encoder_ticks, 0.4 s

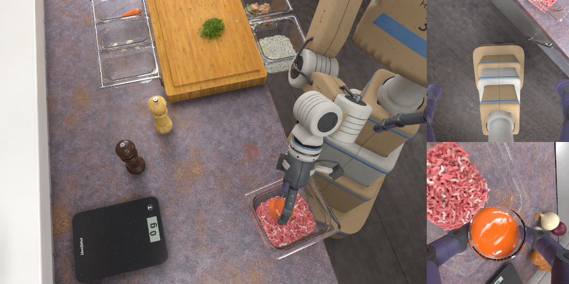R joints 42 -3 -32 90 79 -98 -60, 549 -157 1047, 58 16 -80, 76 24 60, 43, tips 0 -32 146, 0 28 146. L joints 141 -14 -119 83 -51 54 -77, 347 -3 1189, 0 0 -100, 0 -100 0, 126, tips 0 75 146, 0 -74 147. Torso joints 600. Camera 757 -202 1763, -34 -21 -92, -53 85 0
2521,2012,1685,3077,2943,931,1362,43,0,-32,146,0,28,146,3653,1888,690,2990,1469,2657,1172,126,0,75,146,0,-74,147,600

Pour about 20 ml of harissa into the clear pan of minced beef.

2508,2107,1460,3175,2922,1037,1518,28,0,-14,141,0,3,138,3654,1888,690,2989,1469,2659,1171,126,0,75,146,0,-74,147,599
